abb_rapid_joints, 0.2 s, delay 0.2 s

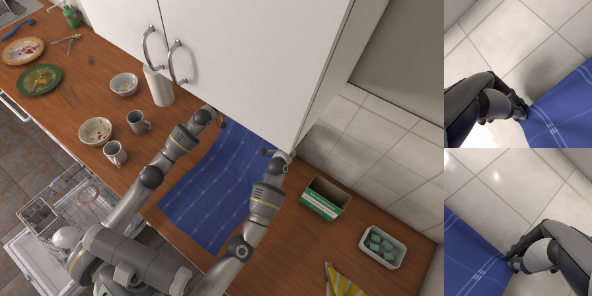R joints 148 8 -72 24 -140 18 -145, 1081 -124 230, 82 8 -56, 56 6 83, 0, tips 12 33 105, 20 41 105, 4 41 105, -8 36 47, -18 35 43. L joints 142 8 -40 26 34 -22 9, 1081 166 229, 82 -8 -56, -56 5 -83, 0, tips 11 -33 106, 18 -41 105, 6 -43 106, -8 -36 47, -18 -36 42. Torso joints 42. Camera 430 -287 1125, 39 33 -86, 63 -78 -2
T_ROB_R: MoveAbsJ [148.2,7.6,-71.6,24.5,-140.4,18.1,-145.5], vmax, fine, tool0;
T_ROB_R: g_MoveTo 0.0;
T_ROB_R: Set_thumb [12.5,32.6,105.2];
T_ROB_R: Set_index [20.1,41.2,105.2];
T_ROB_R: Set_middle [4.1,40.8,105.5];
T_ROB_R: Set_ring [-8.4,35.7,46.7];
T_ROB_R: Set_little [-18.1,34.8,42.9];
T_ROB_L: MoveAbsJ [142.2,8.4,-40.0,26.1,33.5,-21.7,9.5], vmax, fine, tool0;
T_ROB_L: g_MoveTo 0.0;
T_ROB_L: Set_thumb [11.2,-33.2,106.0];
T_ROB_L: Set_index [18.4,-40.6,105.0];
T_ROB_L: Set_middle [6.0,-43.1,106.3];
T_ROB_L: Set_ring [-8.4,-35.9,46.8];
T_ROB_L: Set_little [-18.3,-35.5,42.4];
Set_torso [41.6];

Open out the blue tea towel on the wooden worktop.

T_ROB_R: MoveAbsJ [148.8,7.5,-71.6,23.8,-139.6,17.0,-146.2], vmax, fine, tool0;
T_ROB_R: Set_thumb [14.5,51.1,98.0];
T_ROB_R: Set_index [17.1,32.3,101.1];
T_ROB_R: Set_middle [4.2,33.5,101.5];
T_ROB_R: Set_ring [-8.9,35.2,47.1];
T_ROB_R: Set_little [-17.8,34.6,43.1];
T_ROB_L: MoveAbsJ [143.0,8.2,-39.6,25.6,33.8,-21.2,9.1], vmax, fine, tool0;
T_ROB_L: Set_thumb [14.1,-55.9,98.2];
T_ROB_L: Set_index [17.1,-31.7,101.8];
T_ROB_L: Set_middle [4.6,-33.8,101.2];
T_ROB_L: Set_ring [-8.9,-35.4,47.3];
T_ROB_L: Set_little [-18.0,-35.5,42.4];
